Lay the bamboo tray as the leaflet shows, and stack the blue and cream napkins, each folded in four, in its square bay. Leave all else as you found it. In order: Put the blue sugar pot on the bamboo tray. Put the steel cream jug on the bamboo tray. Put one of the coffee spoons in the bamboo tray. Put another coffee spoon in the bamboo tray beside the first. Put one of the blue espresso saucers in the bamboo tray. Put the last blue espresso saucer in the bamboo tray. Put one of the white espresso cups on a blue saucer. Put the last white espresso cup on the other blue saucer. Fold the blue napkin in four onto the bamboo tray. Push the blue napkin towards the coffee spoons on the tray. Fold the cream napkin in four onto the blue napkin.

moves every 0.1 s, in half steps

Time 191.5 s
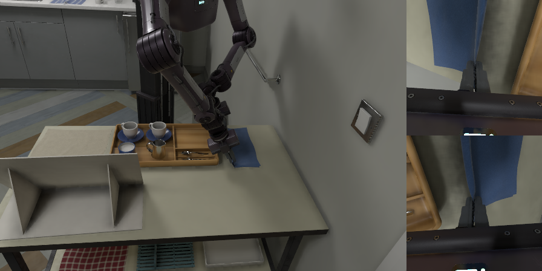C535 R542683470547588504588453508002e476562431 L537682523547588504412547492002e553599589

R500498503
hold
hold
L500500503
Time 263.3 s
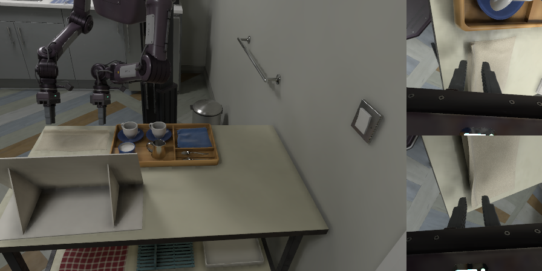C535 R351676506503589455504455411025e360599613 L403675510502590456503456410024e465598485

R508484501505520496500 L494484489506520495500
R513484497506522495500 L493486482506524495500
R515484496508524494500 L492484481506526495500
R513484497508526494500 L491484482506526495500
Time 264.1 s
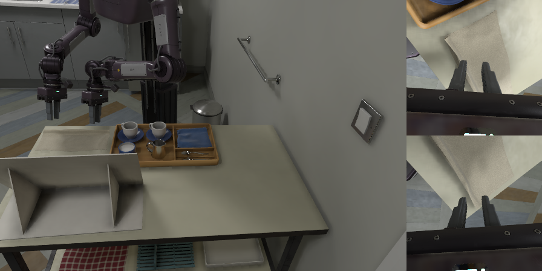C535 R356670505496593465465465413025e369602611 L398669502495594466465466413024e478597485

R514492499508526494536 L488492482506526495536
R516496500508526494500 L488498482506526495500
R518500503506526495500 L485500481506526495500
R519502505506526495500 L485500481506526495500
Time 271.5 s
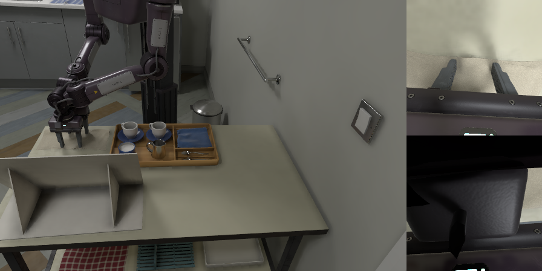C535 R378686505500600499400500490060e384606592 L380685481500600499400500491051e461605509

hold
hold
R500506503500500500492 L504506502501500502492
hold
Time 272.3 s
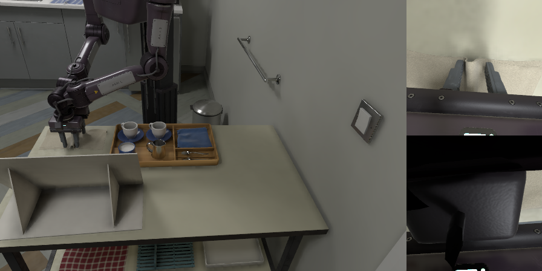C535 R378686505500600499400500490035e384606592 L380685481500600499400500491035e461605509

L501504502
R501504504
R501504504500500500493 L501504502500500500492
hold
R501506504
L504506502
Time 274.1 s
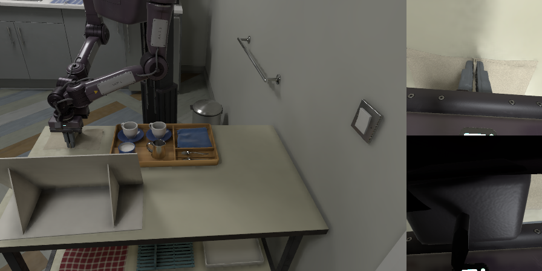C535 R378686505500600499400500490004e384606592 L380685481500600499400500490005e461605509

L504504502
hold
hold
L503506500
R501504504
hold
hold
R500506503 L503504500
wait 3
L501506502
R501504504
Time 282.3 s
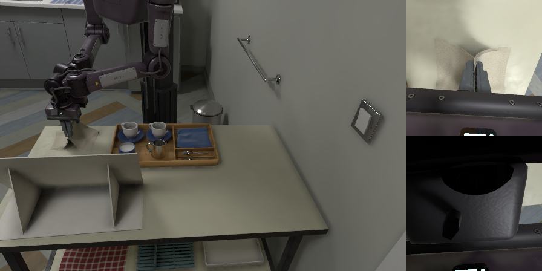C535 R378672505499600499400499492003e384606593 L380671481499600500400499492003e463606513

R500466503501502504500 L501468502500500503500
R500466503501500504500 L501466502499500506500
R498466501499498506500 L501466502499500506500
R498468501501498507500 L500466500499498506500
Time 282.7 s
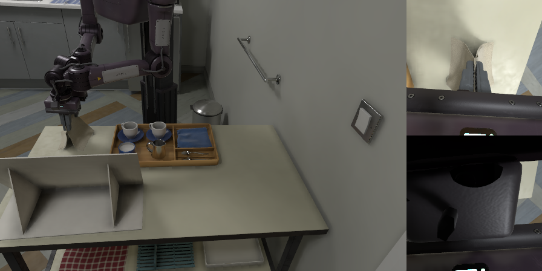C535 R378664506494600499401494491003e377606593 L380663481495600500400495492003e464606517

R496468498501494507500 L499466498498494507500
R492466496499490506500 L500468497498490507500
R489466496498486507500 L502468499499484506500
R487466497498480507500 L502468499499480506500
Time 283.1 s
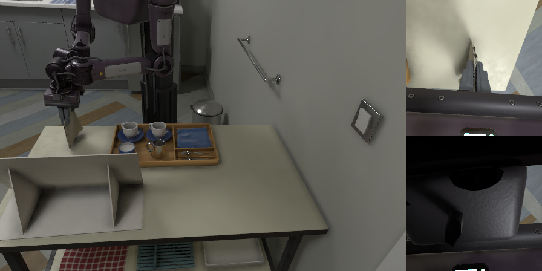C535 R376658505490599498402490484003e369605592 L380657481491600498402491484003e465606520

R483466495498478507500 L504468499498478507500
R482466494499476506500 L504466499498478507500
R482464491499474506500 L504466499498476507500
R481464489498476504500 L504466499498474504500
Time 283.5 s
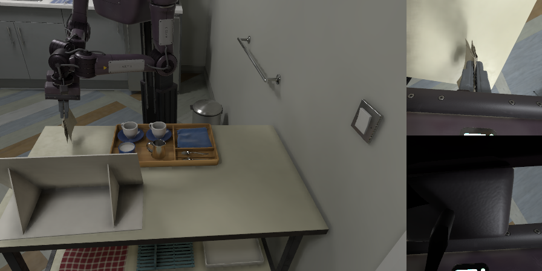C535 R371649503486599494408484464003e363604592 L380649480486599494408485465003e468606522

R484466490498476504500 L504468499498476504500
R487466490498478504500 L502468499498478504500
R488468492500482503500 L503470500498480501500
R491472495500484500500 L500472500500484500500
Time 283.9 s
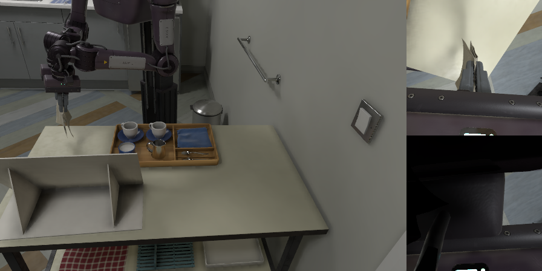C535 R368643501485598491414482452003e362603591 L381643480485599491414483452003e469606521

R493476498500488500500 L500474500500490500500
R496478498498492501500 L501478502500492500500
R497482500 L503482503
R500486503500498500500 L503486503
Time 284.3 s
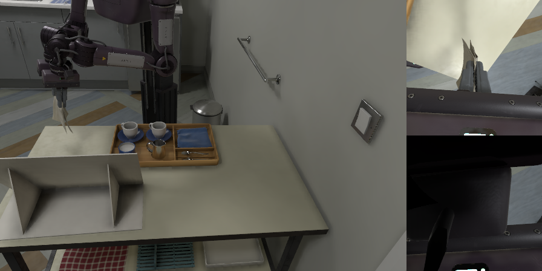C535 R367638500485598490418482446003e361603591 L381637480486599491417483446003e468606521

L501490502
R501496502 L501494502
hold
R501498502 L501498502
R501498502
hold
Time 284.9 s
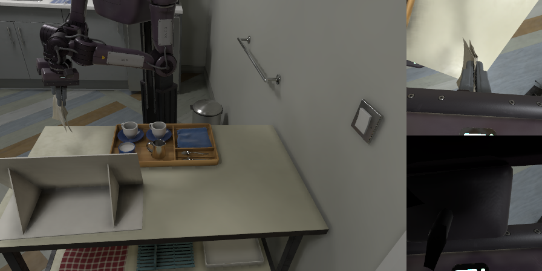C535 R367637500485598490418482446003e361603591 L380636480486599491417483446003e468606521

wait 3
B500500502
B499502509
B498503518
B498504527
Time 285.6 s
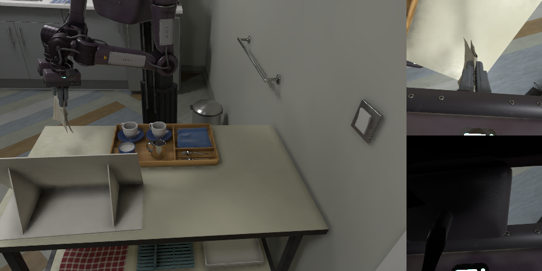C535 R369637498486598489419482444003e361603589 L383636478486599490419483444003e470606521

B497506536
B496508544
B496509551
B496509557
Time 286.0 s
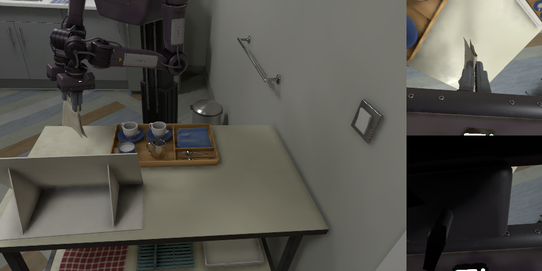C535 R383637489487598487428482433003e363603578 L399636471487599488427483434003e479606526

B495510563
B494511568
B493512572
B493513576
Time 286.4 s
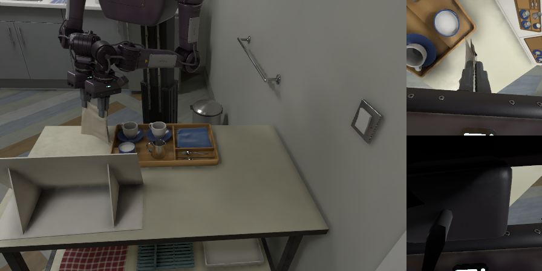C535 R406637479490598485443482420003e368603561 L426636465490599486442483420003e492606535

B493513578
B493513579
B493513579
B493513577
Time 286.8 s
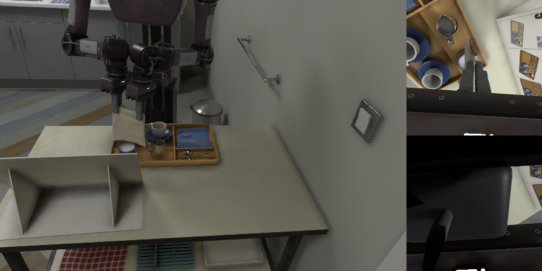C535 R435637473494598483464482408003e378603544 L458636465494599484464483408003e505606549

L498498501499498498500 B493512576
B494512573
L500500503500500500500 B494511569
B494511564
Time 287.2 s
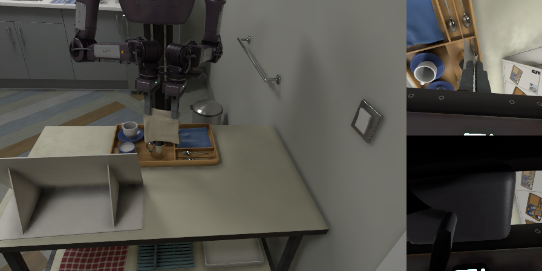C535 R460637474498598482483482403003e391603531 L484636470498598483483483403003e514606564

B495510559
B496508552
L498498501 B496507544
B497506536
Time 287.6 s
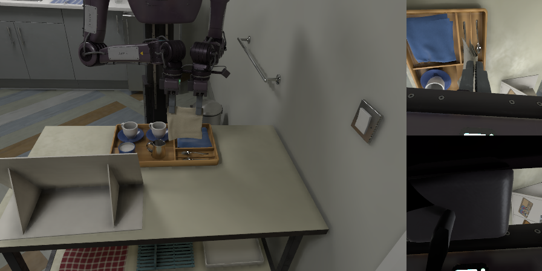C535 R482637480501598482502482402003e402603523 L506637481500599483502483402003e518606576

B498505528
B498503520
B499502511
hold
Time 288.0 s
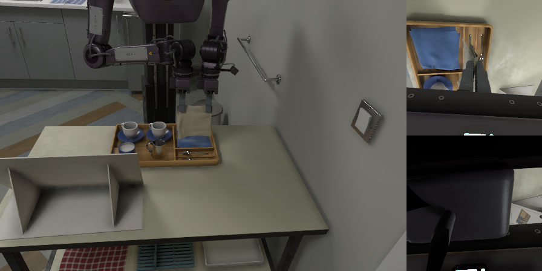C535 R489637483502598482509482402003e407603520 L513636485502599483508483402003e519606581

hold
hold
hold
hold
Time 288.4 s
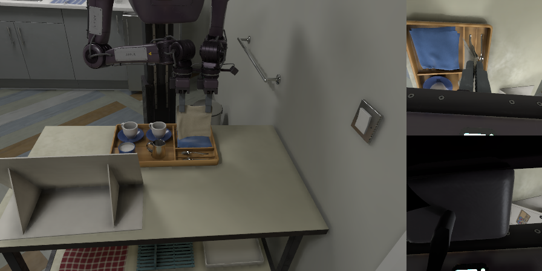C535 R489637482502598482509482402003e407603521 L513636485502599483509483402003e519606581

hold
B500497504
B501489517
B502479533
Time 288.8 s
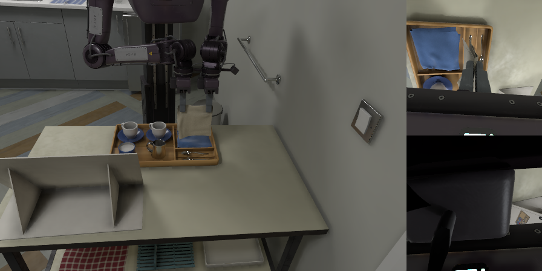C535 R490637483502598482510482402003e406603518 L514636485502599483510483402003e517606581

B502474542
B501476537
B501486521
hold
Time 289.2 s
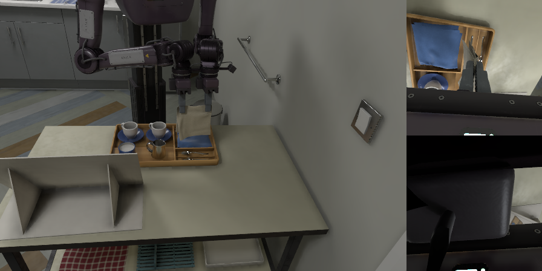C535 R489637481505598483521482404003e403603509 L513636486504599484521483404003e508606583

hold
hold
hold
hold
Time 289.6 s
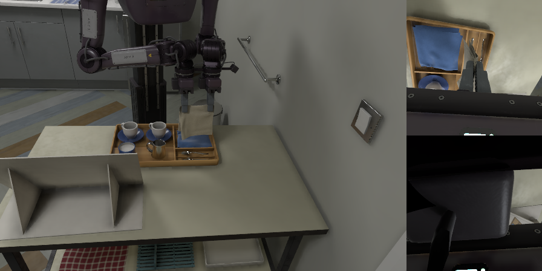C535 R492637482504598483521482404003e404603509 L515637487503599483521483404003e508606583

hold
hold
hold
hold
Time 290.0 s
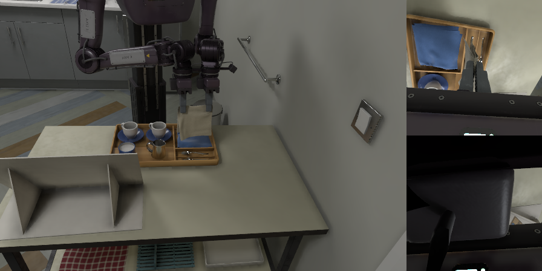C535 R490637481505598483521482404003e404603509 L514636486504599483521483404003e508606583

hold
hold
hold
hold
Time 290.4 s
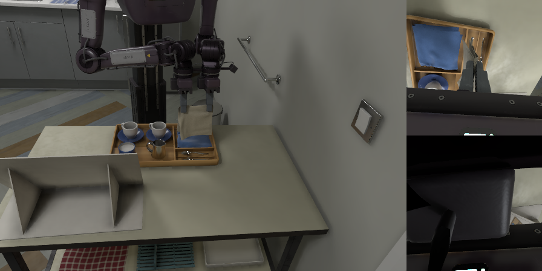C535 R491637481504598483521482404003e404603509 L514636487504599483521483404003e508606583

hold
hold
R500500503 L498500501
R498502504 L498502501
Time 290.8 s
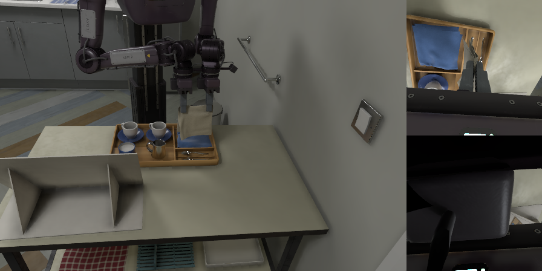C535 R491637481504598483521482404003e404603509 L514637487504599483521483404003e508606583

R498506504497500500500 L500504503497500500500
R498510504497502500500 L500508503497502500500
R498512504497504500500 L501512502497504500500
R498514504494504499500 L500514500494504499500
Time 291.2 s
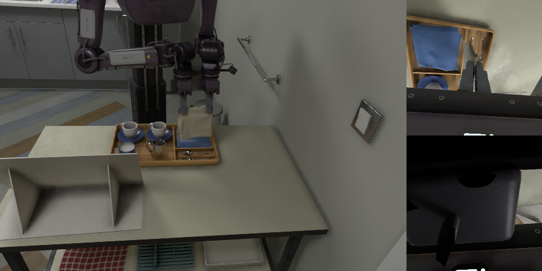C535 R491639482504598481520481404003e403603508 L514638487504598482519482404003e508606584

R498516504493504498500 L501516502494504499500
R498518504494504499500 L501518502494506499500
R498520504494506499500 L500520503493506498500
R499522506493506498500 L500520503492504499500
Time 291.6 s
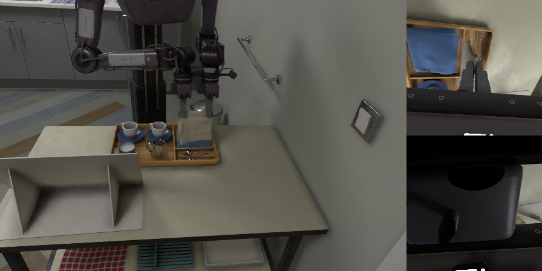C535 R490644482504597476515476404003e401602506 L514643487504597477515477404003e510606588

R501522507492504499500 L500520503492502499500
R499522508492502499500 L501522504492502499500
R498522507492502499500 L501522504490504498500
R499522508492502499500 L498522504490504498500
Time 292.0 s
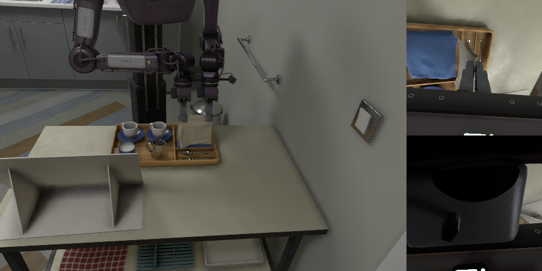C535 R491649484504595470513470406003e400601502 L515648487504596471512470405003e515605592

R499522508492502499500 L498522507492502499500
R498522510493502498500 L500522510493502501500
R499520511 L499520511494500499500
R497518515497500500500 L497520513
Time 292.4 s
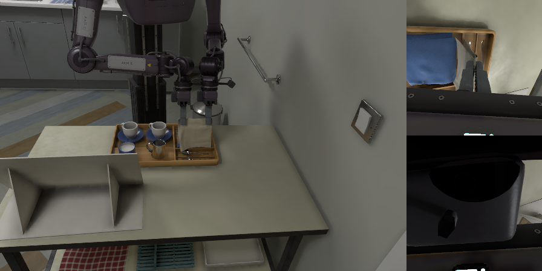C535 R491654485505594465511465407003e400600499 L515653488504594466511465407003e520604597

R497516518 L498518517497500500500
R498514517 L498514520
R498510520 L498510523
R496506524497500500500 L496508524499500498500
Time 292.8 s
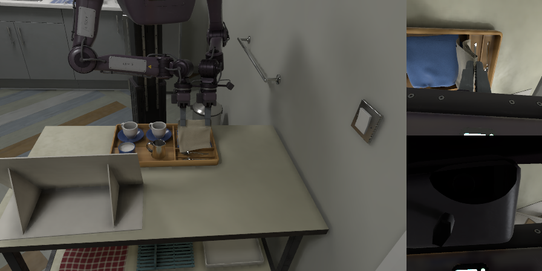C535 R490657489505593464511464407003e400599498 L514657492504593465511464407003e523602601

R495508522 L496508524
R496510521 L498510523497500500500
R496510521 L496512521
R498510523497500500500 L496512521
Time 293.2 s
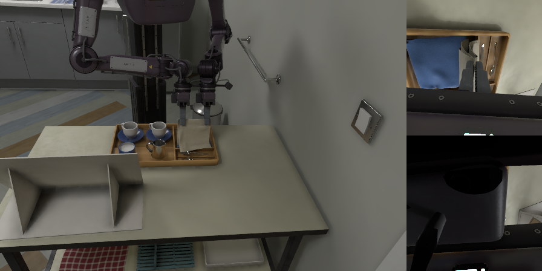C535 R490659493505593463511463408003e401599496 L514659497504593463511463408003e526600606

R496510521 L495512519497500500500
R495510519497500500500 L495512519
R495512519 L498512520497500500500
R495514519497500500500 L498514520497500500500
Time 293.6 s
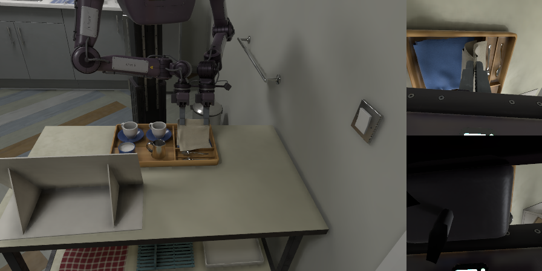C535 R489662498505592461511461409003e403598494 L513662501504592462511462408003e529598610

R495516519497500500500 L497514518496500498500
R497516518497500500500 L497514518496500498500
R497514518497500500500 L498514520
R497514518496500498500 L498514520497500500500
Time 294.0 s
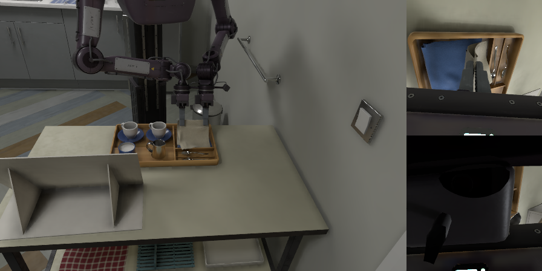C535 R489666502505591459511459410003e406598493 L513665505505591460510459409003e533595613

R496514521496500498500 L497514518496500498500
R495514519496500501500 L497514518496500498500
R497516518 L498516520496500501500
R498516517497500500500 L497516518496500501500
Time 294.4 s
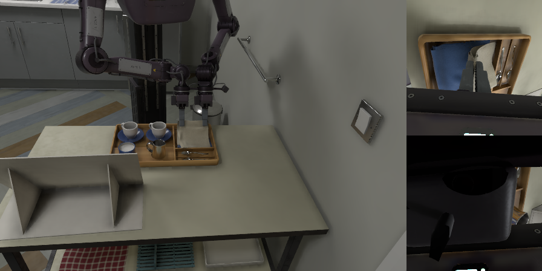C535 R489669505505590456510456411003e410598493 L513669509505590457510457410003e535593615

R497514518496500498500 L495514517496500498500
R495514517496500498500 L497514515496500498500
R495514517497500500500 L497514515496500498500
R497514515496500501500 L497514515496500498500
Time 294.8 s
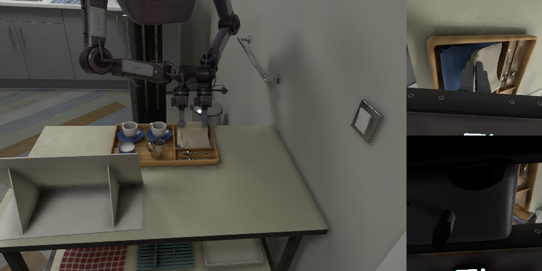C535 R488673510506588454510453412003e413598493 L512673513505589454510454412003e536591617

R496514514496500501500 L497514515496500501500
R497512513496500498500 L497514513496500501500
R496512511496500498500 L498514510496500498500
R498512510 L496512508496500498500
